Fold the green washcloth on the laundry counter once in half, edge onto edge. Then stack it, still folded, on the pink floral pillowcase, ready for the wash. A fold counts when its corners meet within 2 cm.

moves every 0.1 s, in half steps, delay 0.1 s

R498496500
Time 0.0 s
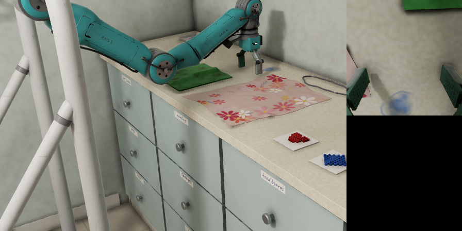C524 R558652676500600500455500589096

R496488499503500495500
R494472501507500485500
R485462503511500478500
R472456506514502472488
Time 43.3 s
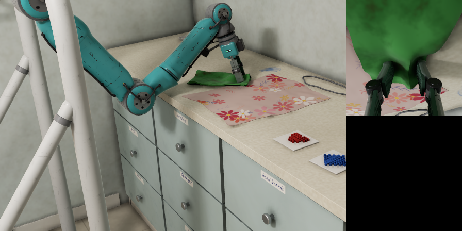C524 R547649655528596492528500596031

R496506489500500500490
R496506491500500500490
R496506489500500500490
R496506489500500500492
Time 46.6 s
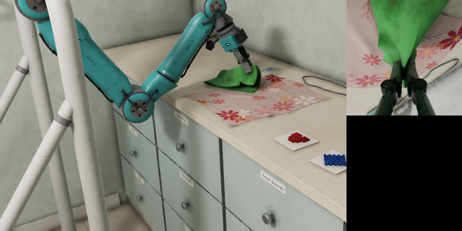C524 R551634629546588492556478580005

R508498416507534495500
R512498415504532499500
R515500417502528502500
R518502426499522504500
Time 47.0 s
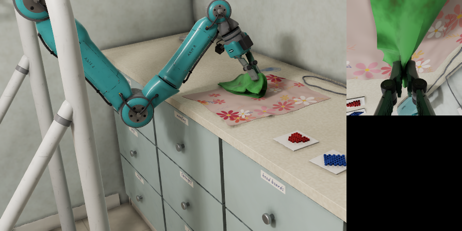C524 R554634611544588484573474563005

R515502440499516504500
R507500465500510502500
hold
hold
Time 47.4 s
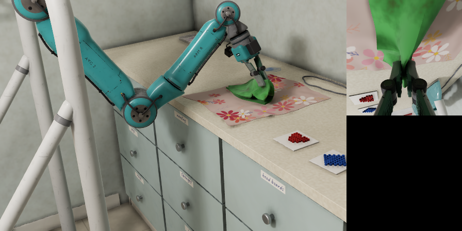C524 R557635602542589481578476558005

hold
hold
hold
R509510488502502502500
R521522476503504507500
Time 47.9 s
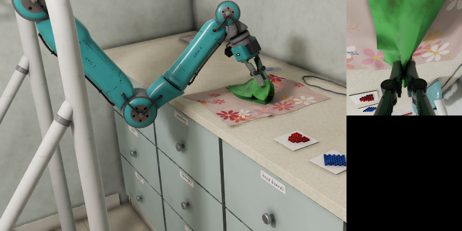C524 R558636601541589481579476557005

R531526480505504507500
R533528489505502507500
R534530495502502511500
R531530498499502514500
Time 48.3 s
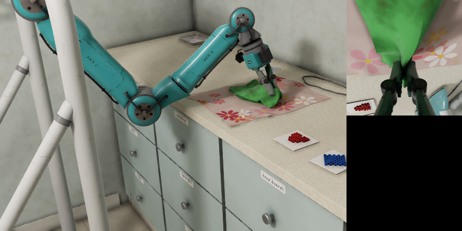C524 R565643598534592482581481555005

R519528498496504518500
R507522495496506518500
R500514498498504512500
hold
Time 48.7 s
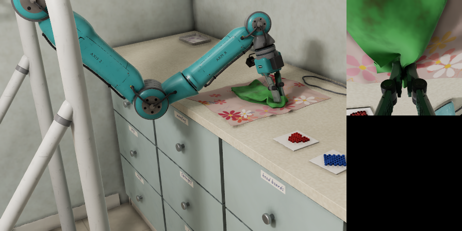C524 R569648598522595479584492553005

hold
hold
R498498500
hold
hold
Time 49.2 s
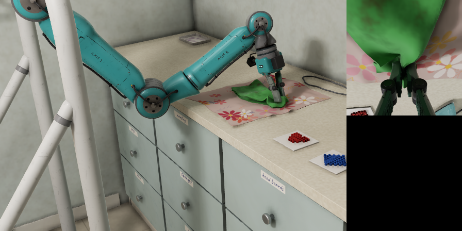C524 R569647598522595479585492553005

hold
R498498500
hold
R498498500
hold
R498498500500500500511
R498500500
R498504502498500500522
R498504502496502501500
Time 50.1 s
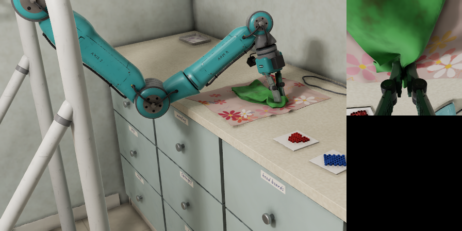C524 R569648598522595479584492553011

R500502502496502501527
R502498502496502501500
R503498503495502503511
R503500503495500503500
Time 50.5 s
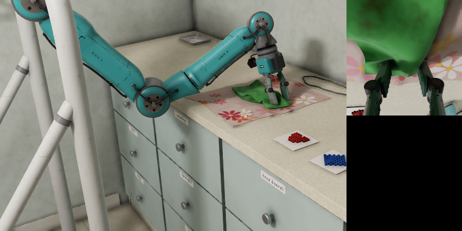C524 R569648599520595475585496552046

R504500501496500501511
R504500501
R503500503
R503500503
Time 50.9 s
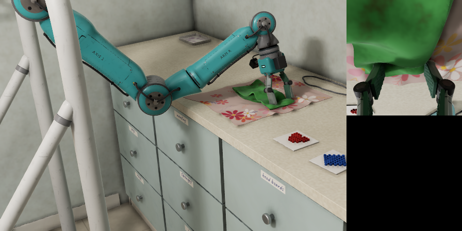C524 R570649599519594473585497552057

R503498503
R500484500500500498500
R498462500504498491500
R496448501509492486500
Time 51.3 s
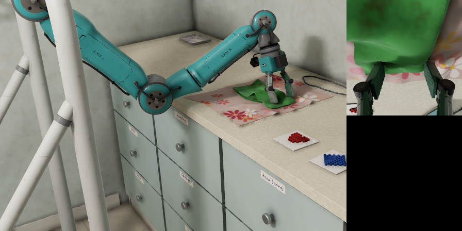C524 R571645599522594475585494552057

R491442502512486482500
R487448505512480482500
R483458511514476484500
R483466515513474488500
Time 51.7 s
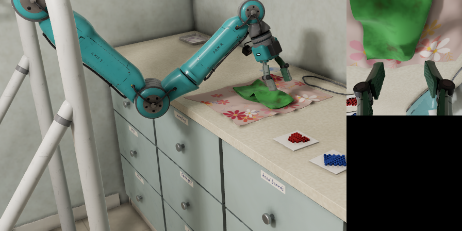C524 R569635601537592488575478563057

R481472514510474490500
R483476513508478491500
R486482509508484493500
R491490506505490497500
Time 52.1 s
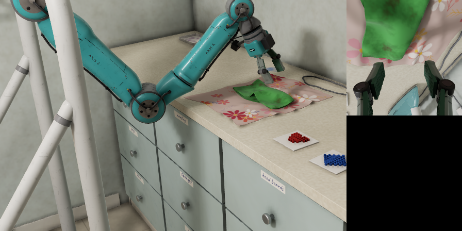C524 R565630604544590501562469572057

hold
hold
R498496502500498500500
R495498505496492501500
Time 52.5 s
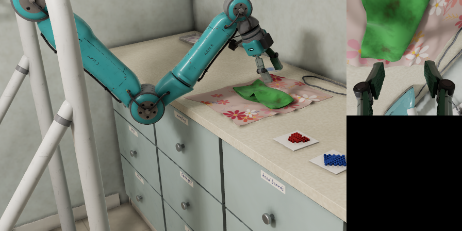C524 R565629604544590503560469574057

R490498508491486502497
R485498511485480501500
R483498513482474500495
R483500515482472500500
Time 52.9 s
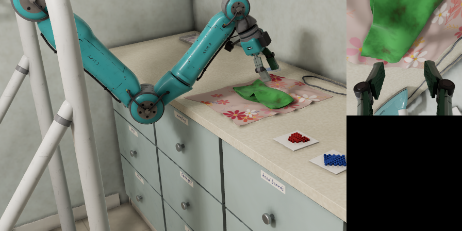C524 R562630607543590500548477585052

R483500515482472498500
R480500516482470496500
R480500516484470499496
R480500516486470499500
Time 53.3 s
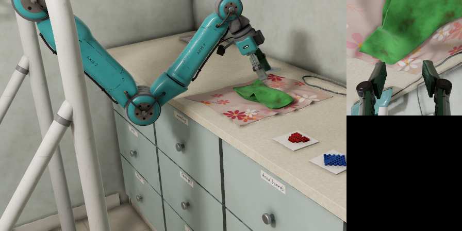C524 R558630610545589498527489596048

R480502516488468498500
R482502517492466498500
R482502517493466496497
R482502517495468497500
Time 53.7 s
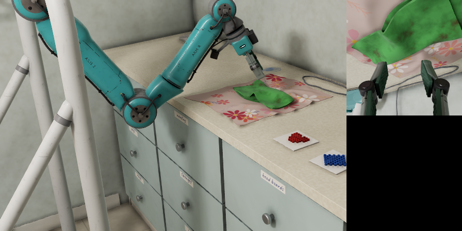C524 R555631614547588503501496600045

R480502516497466497500
R481504514498466498500
R483506515500466498497
R483506515500466498500
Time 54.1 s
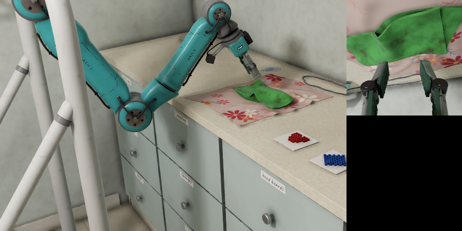C524 R551632618546588513475498597042

R482508517500466498500
R482510517500466498500
R483512515500466500497
R483514513500466500500
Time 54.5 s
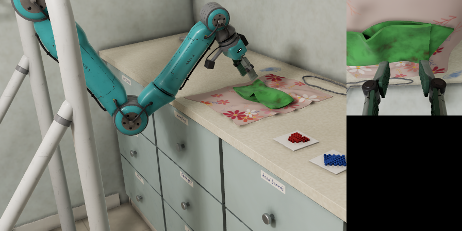C524 R547635621542587525451499587039

R481516514500464498500
R481516514500464498500
R483516515500466500500
R483516513500468500500
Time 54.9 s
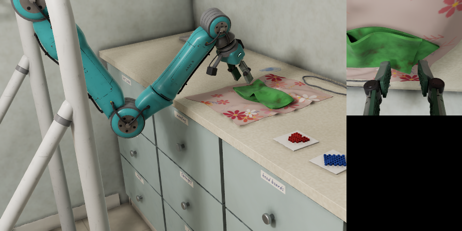C524 R544639625535587535429500571039

R483514513502470500497
R486512509502476500500
R491508506500482500500
R493502503500490500500
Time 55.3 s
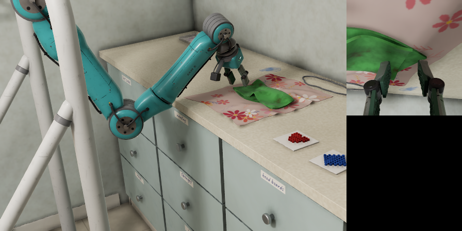C524 R541642627528587541417500556036

hold
R498498500
hold
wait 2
R502506500498500500500
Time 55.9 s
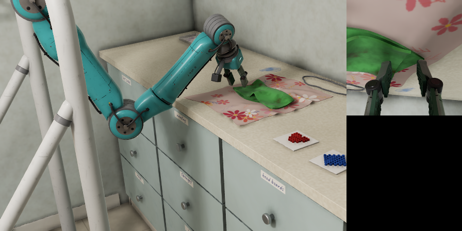C524 R541643627527587542416499555036

R502514502496500501500
R500518502493500503500
R500518500493500503500
R500516500495500503500
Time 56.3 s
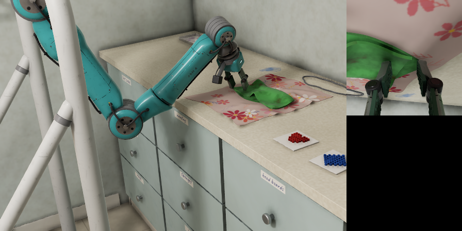C524 R541647628525589538416500555036

R498510500498502502491
R498504498
R500500498500500500482
R503500497
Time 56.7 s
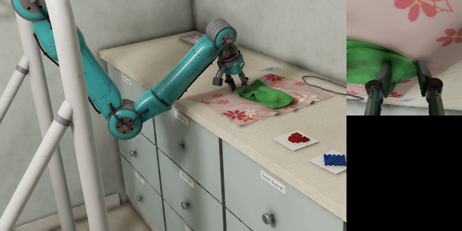C524 R542648627525589537417501555030

R503500495500500500480
R503500495
R505500495500500502495
R508500493500500502495
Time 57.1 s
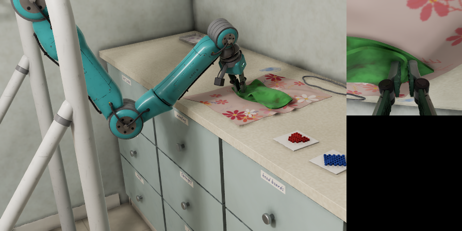C524 R543648626525590537417501555004

R506500493
R503498495
R503500497
hold
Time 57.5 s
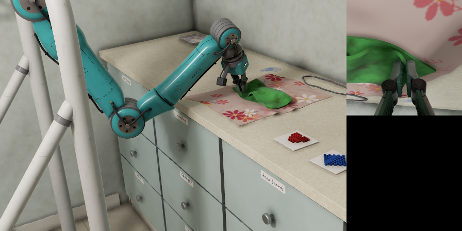C524 R544648625525590537417500555003

hold
hold
R500476502503504497500
R502454509502508492500
R504446519498512489500
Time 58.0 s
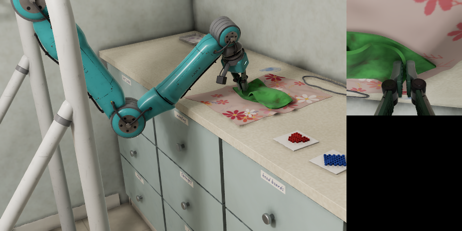C524 R545644626528589537418502558003

R509450526494516491500
R512458531488518489500
R512468531488516489500
R506482520493510494500
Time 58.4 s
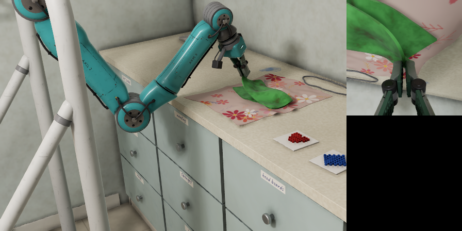C524 R547635633539588526427512567003

R501494506
hold
hold
hold
hold
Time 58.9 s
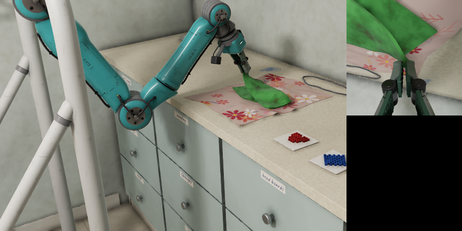C524 R548634634540588525428513568003

hold
R485504501495506495500
R472510504490512490500
R469516510488516487500
R471522510488516487500
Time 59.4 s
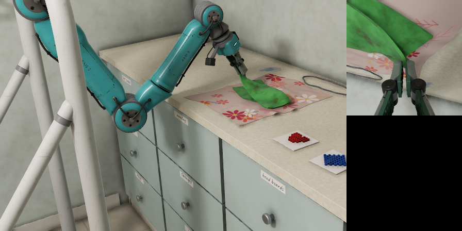C524 R543637635547587516434522572003

R475526511488514489500
R481530510488512491500
R486530507487508495500
R491528504488506498500
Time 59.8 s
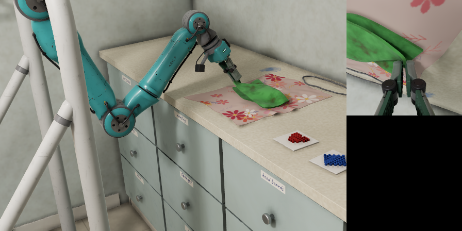C524 R539644637553585504443533575003

R495514503
hold
hold
R498498500
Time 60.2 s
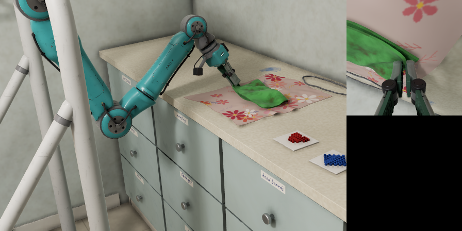C524 R539646637554584501444535575003

hold
R500500500
R503500503
R507500504
R507502504
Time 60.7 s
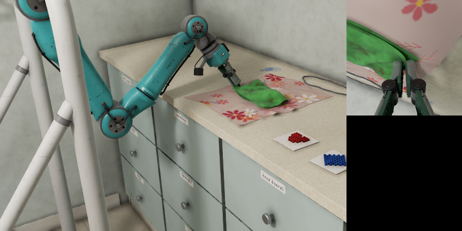C524 R540646638554584501444535575003

R504500501500500500520
R500496500
R496492501500500500529
R495490503
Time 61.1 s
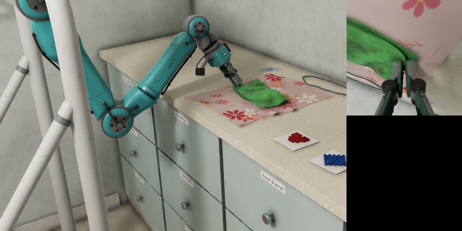C524 R540646639553585501444535575010

R495484503
R493478505
R492470498506498501505
R493458484514494503500
